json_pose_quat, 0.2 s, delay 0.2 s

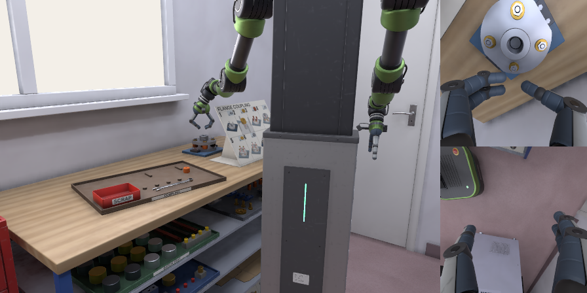R 600 -220 45, 0 0 -100, 100 0 0, 126, tips 0 -75 146, 12 74 147, -12 74 147. L 560 634 117, 7 0 -100, -45 89 -3, 22, tips 0 20 129, 12 -19 130, -12 -19 131. Base. Camera -1065 -90 436, 91 35 -23, 36 -93 -1
{"right": {"position": [0.600, -0.220, 0.045], "rotation": [0.000, -0.707, -0.707, 0.001], "gripper": 0.126, "thumb": [0.000, -0.075, 0.146], "index": [0.012, 0.074, 0.147], "middle": [-0.012, 0.074, 0.147]}, "left": {"position": [0.560, 0.634, 0.117], "rotation": [0.036, -0.232, 0.972, -0.009], "gripper": 0.022, "thumb": [0.000, 0.020, 0.129], "index": [0.012, -0.019, 0.130], "middle": [-0.012, -0.019, 0.131]}, "base": [0.000, 0.000, 0.000]}

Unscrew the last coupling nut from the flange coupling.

{"left": {"position": [0.562, 0.633, 0.093], "rotation": [0.035, -0.218, 0.975, -0.010], "thumb": [0.000, 0.021, 0.129], "middle": [-0.012, -0.020, 0.131]}}
